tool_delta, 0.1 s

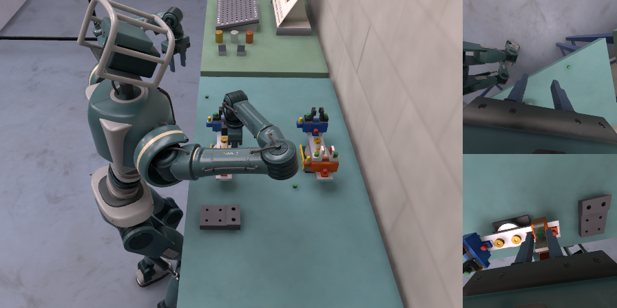R 25 950 978, 0 100 0, 1 0 -100, 26. L -205 880 1395, 1 100 0, 68 0 73, 47. Base. Camera 1110, 1 70 71, 100 -2 0

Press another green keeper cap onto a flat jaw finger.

R500500508 L500500500 B500500500
